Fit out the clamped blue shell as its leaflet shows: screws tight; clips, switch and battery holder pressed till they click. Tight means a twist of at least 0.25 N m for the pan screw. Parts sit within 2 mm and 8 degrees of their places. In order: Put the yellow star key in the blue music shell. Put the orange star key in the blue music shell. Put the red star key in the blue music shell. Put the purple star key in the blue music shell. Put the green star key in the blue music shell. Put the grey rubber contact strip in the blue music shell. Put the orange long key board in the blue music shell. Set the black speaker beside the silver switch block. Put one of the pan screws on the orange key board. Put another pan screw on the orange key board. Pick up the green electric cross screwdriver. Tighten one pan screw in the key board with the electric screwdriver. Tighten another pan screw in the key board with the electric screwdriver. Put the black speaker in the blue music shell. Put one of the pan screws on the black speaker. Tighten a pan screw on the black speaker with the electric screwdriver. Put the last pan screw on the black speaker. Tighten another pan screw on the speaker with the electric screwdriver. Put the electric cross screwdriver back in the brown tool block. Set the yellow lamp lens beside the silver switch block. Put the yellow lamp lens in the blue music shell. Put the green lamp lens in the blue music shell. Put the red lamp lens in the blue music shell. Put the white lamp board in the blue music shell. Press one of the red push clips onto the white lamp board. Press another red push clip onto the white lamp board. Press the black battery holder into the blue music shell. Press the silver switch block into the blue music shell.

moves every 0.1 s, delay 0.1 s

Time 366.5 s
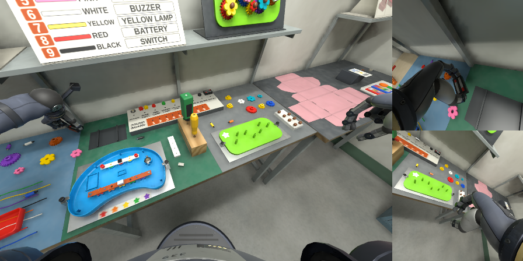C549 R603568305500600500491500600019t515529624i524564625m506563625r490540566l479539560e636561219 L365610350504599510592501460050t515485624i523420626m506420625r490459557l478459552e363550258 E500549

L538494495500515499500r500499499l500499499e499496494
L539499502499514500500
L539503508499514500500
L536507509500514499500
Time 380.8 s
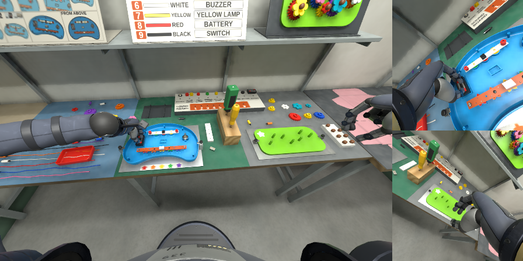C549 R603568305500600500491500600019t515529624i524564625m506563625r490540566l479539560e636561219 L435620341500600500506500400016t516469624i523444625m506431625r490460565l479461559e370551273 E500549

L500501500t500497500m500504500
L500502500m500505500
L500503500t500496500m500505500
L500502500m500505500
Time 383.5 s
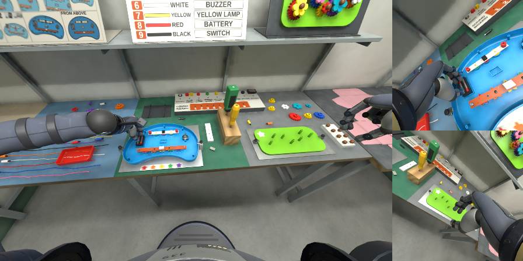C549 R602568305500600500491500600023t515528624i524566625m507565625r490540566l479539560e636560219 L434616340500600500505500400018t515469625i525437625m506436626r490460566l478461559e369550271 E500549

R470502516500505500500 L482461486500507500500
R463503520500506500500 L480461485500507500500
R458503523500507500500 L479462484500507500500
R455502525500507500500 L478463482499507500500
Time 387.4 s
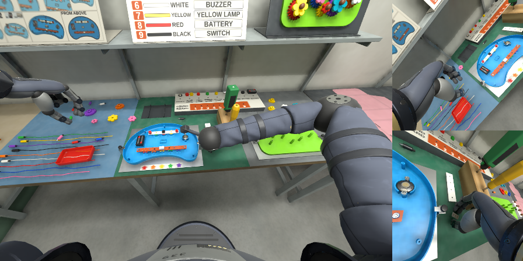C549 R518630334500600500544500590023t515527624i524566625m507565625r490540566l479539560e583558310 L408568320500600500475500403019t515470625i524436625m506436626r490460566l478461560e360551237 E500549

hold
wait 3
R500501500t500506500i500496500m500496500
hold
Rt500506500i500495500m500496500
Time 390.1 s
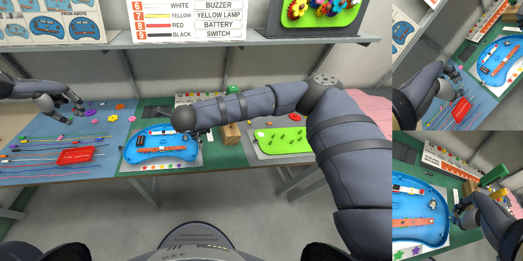C549 R494610334501600500537500593009t514535625i523559626m506560625r490542557l478541552e562548314 L408568320500600500475500403019t515470625i524436625m506436626r490460566l478461560e360551236 E500549

R453511505500483501500
R454511508500483501500
R456513511500483501500
R461513512501484501500e479524498 Le501500500
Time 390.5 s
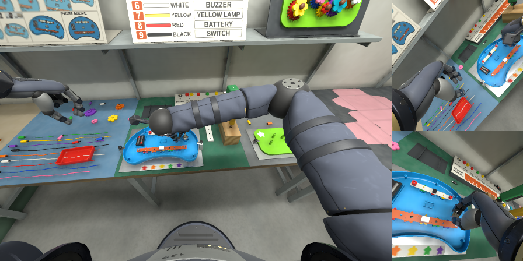C549 R474615337501600499513501599009t514535625i523559626m506560625r490542557l478541552e548552315 L408568320499600500475500403019t515470625i524436625m506436626r490460566l478461560e360551237 E500549

R468514512501486501500e485534497
R478513510500490501500e490530497
R487512507501493501500e495525497
R494510503501496500500e499522497
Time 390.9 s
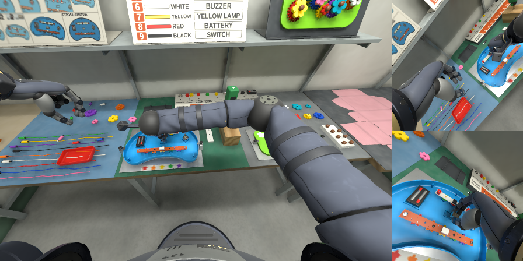C549 R461620342500600499495501600009t514535625i523559626m506560625r490542557l478541552e543564314 L408569320499600500475500403019t515470625i524436625m506436626r490460566l478461560e360552237 E500549

R498506501500498500500e501513498
Re502507499
R501501501
R501500500501500501500
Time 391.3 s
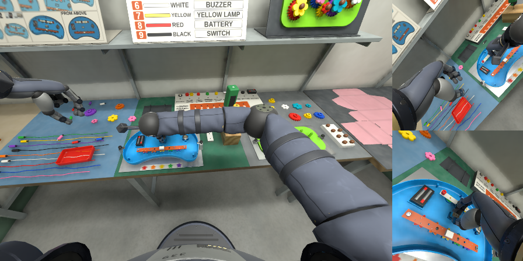C549 R460622342500600500492500600009t514535625i523559626m506560625r490542557l478541552e543568313 L408568320500600500475500403019t515470625i524436625m506436626r490460566l478461560e360551237 E500549

hold
R500500500500500500500
R500500500
hold
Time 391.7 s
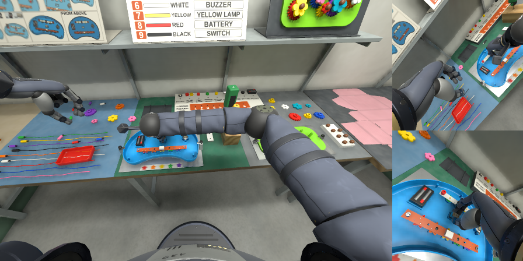C549 R460623342500600500492500600009t514535625i523559626m506560625r490542557l478541552e543568313 L408568320500600500475500403019t515470625i524436625m506436626r490460566l478461560e360551237 E500549

hold
R500501499
R500503498499501501500e501507499
Re501507499
R501501500
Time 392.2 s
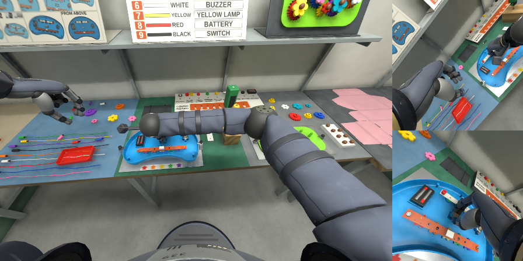C549 R460623342499600500493500600009t514535625i523559626m506560625r490542557l478541552e543569313 L408568320500600500475500403019t515470625i524436625m506436626r490460566l478461560e360551237 E500549

R501501501e500505499
R500503500e500509498
R500504500e500508498
R500504499
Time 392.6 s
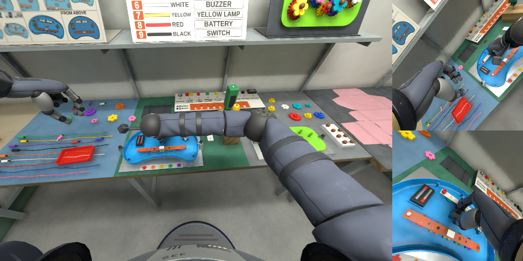C549 R460624342499600499493501600009t514535625i523559626m506559625r490542557l478541552e544572312 L408568320500600500475500403019t515470625i524436625m506436626r490460566l478461560e360551237 E500549

hold
L500500500
hold
hold
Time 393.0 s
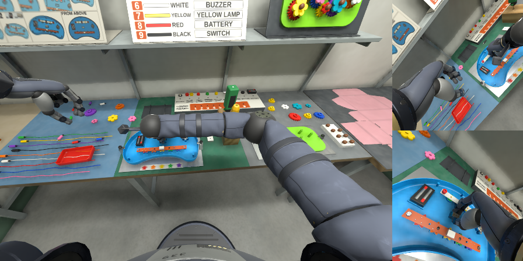C549 R460624342499600500493500600009t514535625i523559626m506559624r490542557l478541552e544572312 L408568320499600500475500403019t515470625i524436625m506436626r490460566l478461560e360551237 E500549

hold
R500500500500500500500
hold
hold
hold
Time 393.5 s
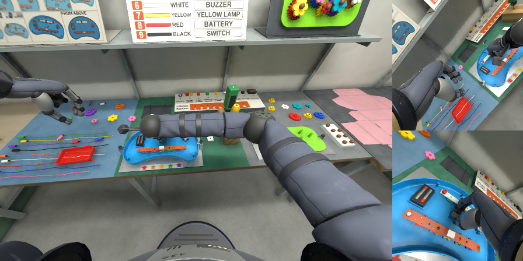C549 R460624342499600500493500600009t514535625i523559626m506559625r490542557l478541552e543572312 L408568320500600500475500403019t515470625i524436625m506436626r490460566l478461560e360551237 E500549

R500500500
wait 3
Rt500505498i500497499m500498500
Rt500502500i500499500m500499500
Rt500499500i500501500m500501500
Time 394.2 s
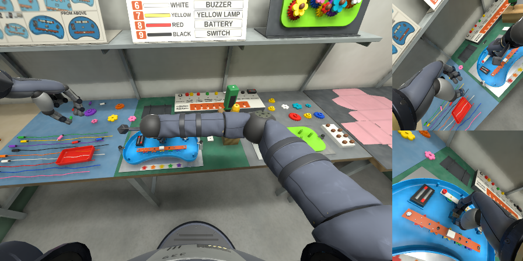C549 R460624342499600500493500600009t514535625i524559626m506559625r490542557l478541552e543572312 L408568320500600500475500403019t515470625i524436625m506436626r490460566l478461560e360551237 E500549

Rt500498500i500503500m500503500
Rt500497500i500504500m500504500
Rt500497500i500504500m500504500
Rt500497500m500501500r500499502l500499501
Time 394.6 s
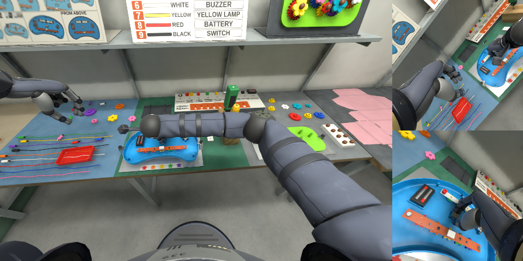C549 R460624342499600500493500600015t514532625i524562626m506563625r490542557l478541552e544572312 L408568320500600500475500403019t515470625i524436625m506436626r490460566l478461560e360551237 E500549

Ri500501500r500500503l500499504
Rt501499499r500499503l500499503
R501498499
R501495499t501500500i500499500r500500502l500500502
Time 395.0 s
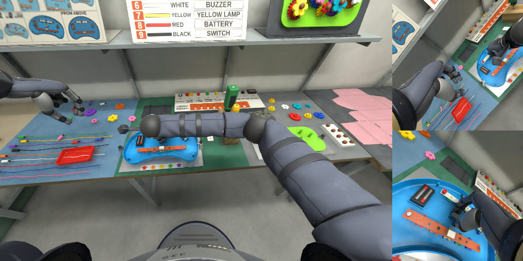C549 R460624342499600500493500600019t515530624i523564626m506563625r490541560l478540555e544572312 L408568320500600500475500403019t515470625i524436625m506436626r490460566l478461560e360551237 E500549

R501492500r500500502
R500492500
R500494500r500500502l500500502
R500496499r500500502
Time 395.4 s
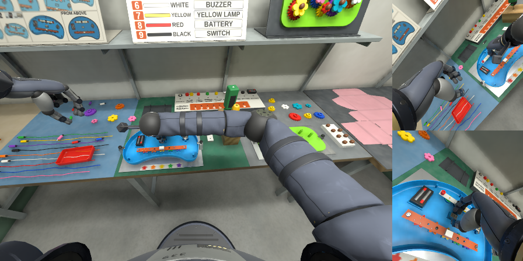C549 R460621342499600500493500600018t515530625i523563626m506563625r490541562l478540557e544571312 L408568320500600500475500403019t515470625i524436625m506436626r490460566l478461560e360551237 E500549

Rr500500502
Rr500500502l501500501
hold
hold
Rt500506500i500494500m500496501l500499501
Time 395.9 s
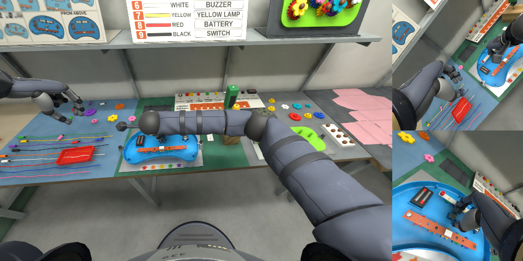C549 R460620342499600500493500600018t515530625i523563626m506563625r490541565l479540559e544571312 L408568320500600500475500403019t515470625i524436625m506436626r490460566l478461560e360551237 E500549

R500500500
Rt500506500i500494500m500495500
Rt500503499i500497499m500498499
Rt500507497i500495498m500496498r500500499l501500498
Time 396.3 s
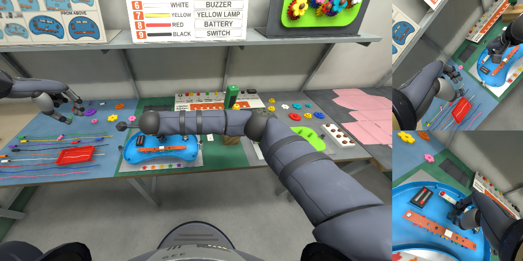C549 R460620342499600500493500600007t515536625i524557626m506559626r490541565l478539560e544571312 L408568320500600500475500403019t515470625i524436625m506436626r490460566l478461560e360551237 E500549

Rt500503499i500498499m500498499r500499500l501500500
R500500500t500505498i500497499m500497499r500500499l501500498
R500501500t500504500r500500497l500500497
R499502500500500499500l501500497
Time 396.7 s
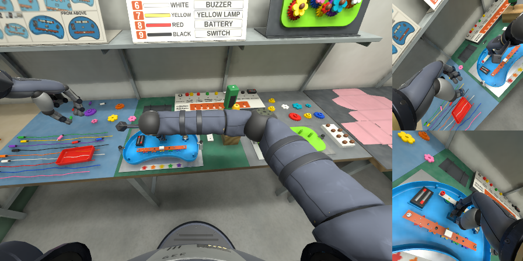C549 R460621342499600500493500600000t515542623i524553624m506555624r490540564l479539558e544571312 L408568320500600500475500403019t515470625i524436625m506436626r490460566l478461560e360551237 E500549

Rt500502500i499499500r500500497l501500497
Rt500495501i500503501m500501501r500500502l500500502
Rr500500502l500500502
Rm500501501
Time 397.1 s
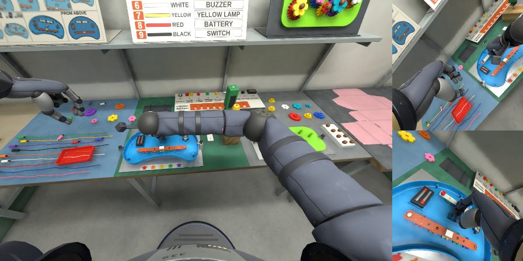C549 R460621342500600500493500600001t515539624i523555625m506556625r490540564l479539557e543571312 L408568320500600500475500403019t515470625i524436625m506436626r490460566l478461560e360551237 E500549

Rr500500502l500500502
R500501500
R500503500
hold
R500502500
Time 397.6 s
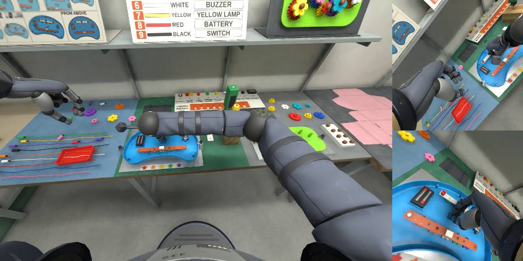C549 R460622342500600500493500600003t515538624i524556625m506556625r490540565l479539559e543571312 L408568320500600500475500403019t515470625i524436625m506436626r490460566l478461560e360551237 E500549

R500502500
R500503499
R500503499
R500504500m500501501
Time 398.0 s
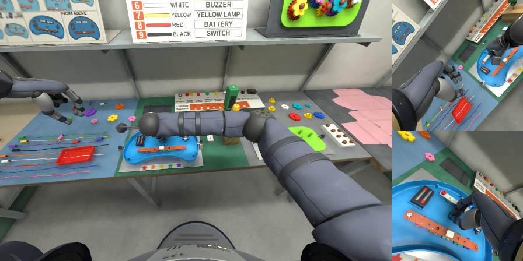C549 R460622342500600500493500600003t515538624i524556625m506555624r490540566l479539559e543571312 L408568320500600500475500403019t515470625i524436625m506436626r490460566l478461560e360551237 E500549

hold
R500505499
R501506499t500502500i500499500m500501501
R500500500500500500500t501506498i499497499m500499500r500500497l500501498
Rl501500497
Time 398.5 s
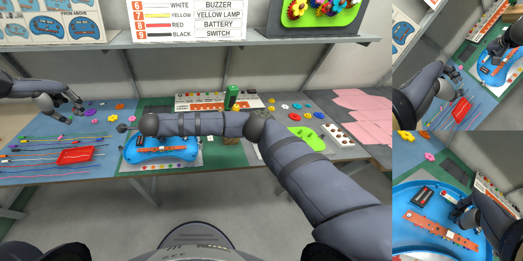C549 R460622342500600501493499600001t515539624i524555625m506554624r490540565l479539559e543572312 L408568320500600500475500403019t515470625i524436625m506436626r490460566l478461560e360551237 E500549

hold
Ri500499500r500500497l501501498
Rl500500498
Rr500500497l500500498
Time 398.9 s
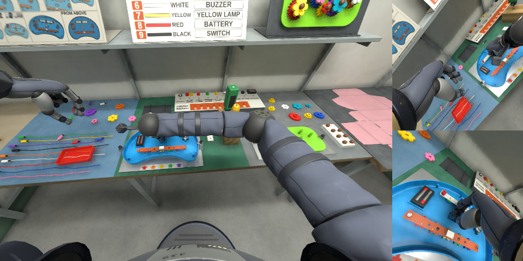C549 R460622342500600501493500600000t516542623i523554625m506554624r490540562l479540556e543572312 L408568320500600500475500403019t515470625i524436625m506436626r490460566l478461560e360551237 E500549

R501500500t500502500l500500498
R501496499t499500500i500501500m500501500
R501489499t499494501i500505500m500506501r500500502l500500502
R505479498500499500500t499488502i501509501m500510502r500500504l500500503
R512472497t500488502i501510501l500499503
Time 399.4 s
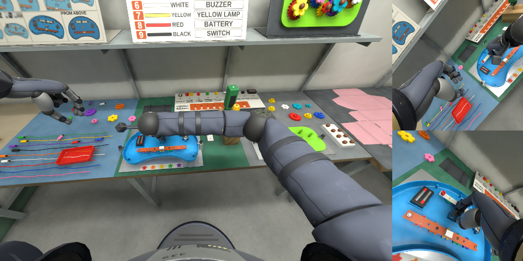C549 R460619341500600500493500600002t515539623i523556625m506557624r491540561l479540555e544570313 L408568320500600500475500403019t515470625i524436625m506436626r490460566l478461560e360551237 E500549

R524469497499498500500t500492501m500506501l500500502
R535470496i500503500m500502500r500500502l500500502e536486504
R543474494500498500500e543487502
R546478492500498500500r500500502l500500502e546487500
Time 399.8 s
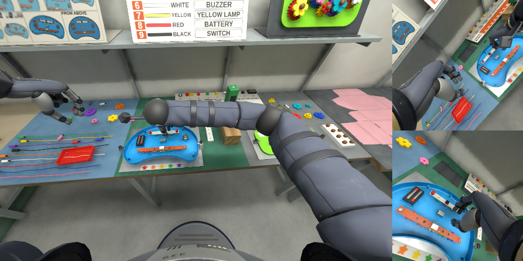C549 R470608340500600500491500600019t515530625i524564626m506564626r491540564l478539558e553566314 L409568320500600500475500403019t515470625i524436625m506436626r490460566l478461560e360552236 E500549

R548482491
R548483491499498500500
R548483492
R549483492499498499500
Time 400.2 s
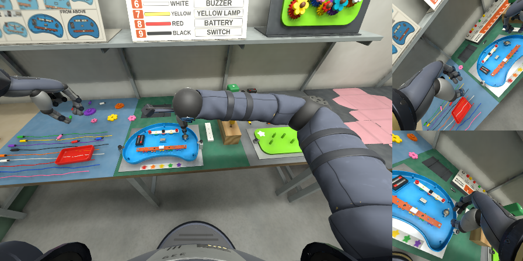C549 R492598336499600500488500599020t515529624i524564626m506564626r491540566l478539559e579560311 L409567320500600500475500403019t515470625i524436625m506436626r490460566l478461560e360551237 E500549

R549484492500498499500e548491482
R548485493500498500500e547491478
R548486493499498500500e547491474
R548486492
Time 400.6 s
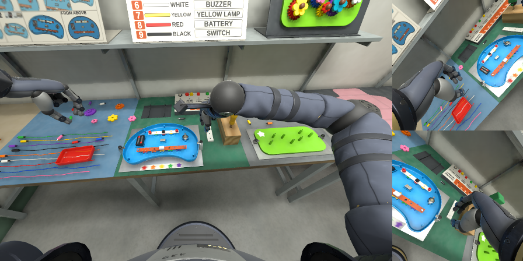C549 R510592333500600501485499599020t515529624i524564626m506564626r491540566l478539560e594558305 L408568320500600500475500403019t515470625i524436625m506436626r490460566l478461560e360551237 E500549

R547485492500498500500
R546484492500498500500
R547484492499498499500
R548484492
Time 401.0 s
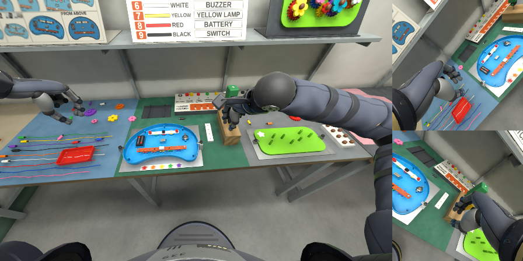C549 R530586330499600500483500598020t515529624i524564626m506564626r491540566l478539560e613556291 L408568320500600500475500403019t515470625i524436625m506436626r490460566l478461560e360552236 E500549

R549484491500498500500
R550484490500498500500
R550485490499498500500
R549485491
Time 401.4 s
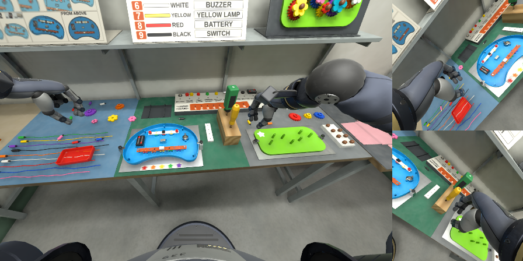C549 R552579326500600500480500598020t515529624i524564626m506564626r491540566l478539560e628554270 L408568320500600500475500403019t515470625i524436625m506436626r490460566l478461560e360552236 E500549

R548485492500498500500
R548485493500498500500
R545487493
R541489494500499500500
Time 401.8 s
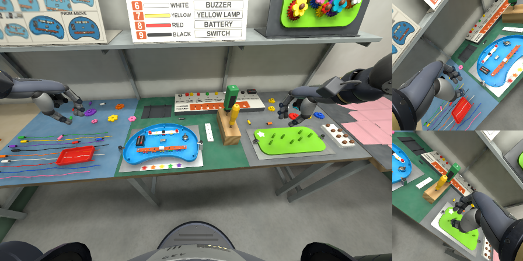C549 R575572322500600500477500597020t515529624i524564626m506564626r491540566l478539560e636552245 L408568320500600500475500403019t515470625i524436625m506436626r490460566l478461560e360552237 E500549

R532491495
R523493496499499499500
R514495498
R508497499
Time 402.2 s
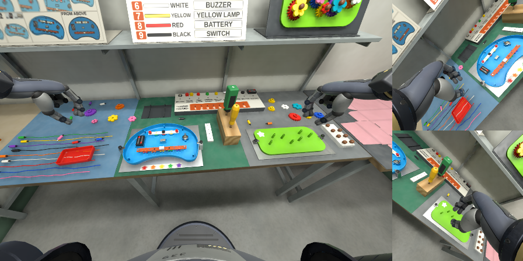C549 R587569320500600499476501597020t515529624i524564626m506564626r491540566l478539560e637551237 L408568320500600500475500403019t515470625i524436625m506436626r490460566l478461560e360552237 E500549

R504499500
hold
R500500500
hold
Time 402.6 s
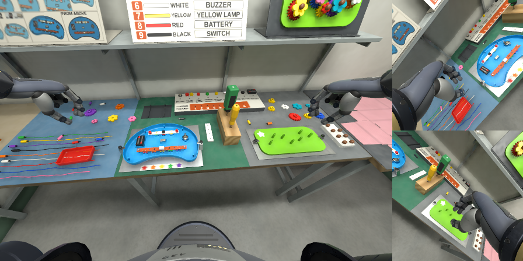C549 R589568320500600499476501597020t515529624i524564626m506564626r491540566l478539560e637551236 L408568320499600500475500403019t515470625i524436625m506436626r490460566l478461560e360552237 E500549

hold
hold
hold
hold
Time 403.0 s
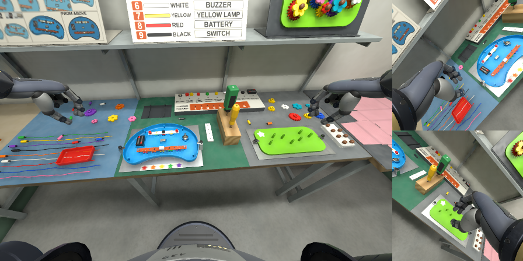C549 R589568319500600499476501597020t515529624i524564626m506564626r491540566l478539560e637551236 L408568320499600500475500403019t515470625i524436625m506436626r490460566l478461560e360551237 E500549

hold
hold
